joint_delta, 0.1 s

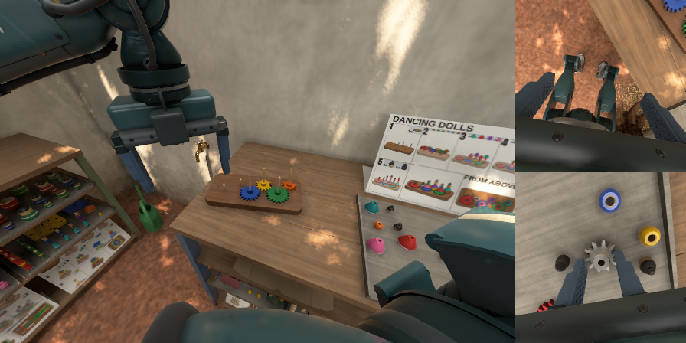R joints 89 133 -104 81 93 -75 -3, 10 -712 39, 0 0 -100, -76 -65 0, 36. L joints 110 12 -75 97 -68 106 -89, 352 -14 311, 0 0 -100, 0 -100 0, 110. Torso joints 408. Base. Camera 109 -33 488, 72 -30 -62, -39 -92 0

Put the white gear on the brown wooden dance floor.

R505498489498498508500500 L501500500500501500500500
